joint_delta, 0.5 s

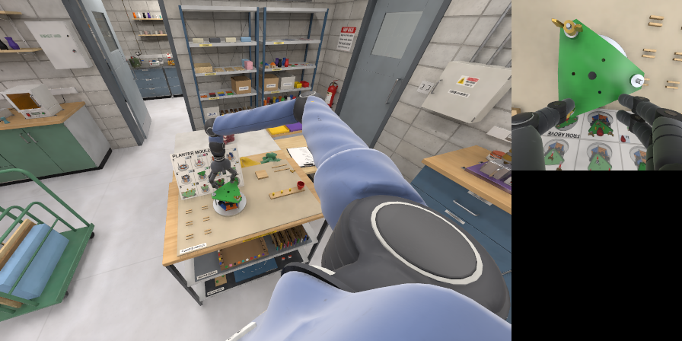R joints 89 49 -106 90 -73 -1 62, 797 -405 1012, 0 0 -100, 36 93 0, 72, tips 0 -49 175, 15 46 177, -15 46 177. Torso joints 914. Base. Camera 121 -66 1739, 57 -50 -65, -66 -75 0

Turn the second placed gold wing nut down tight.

R502476495434504522461496t500504500i500500500m500500500 B500500500
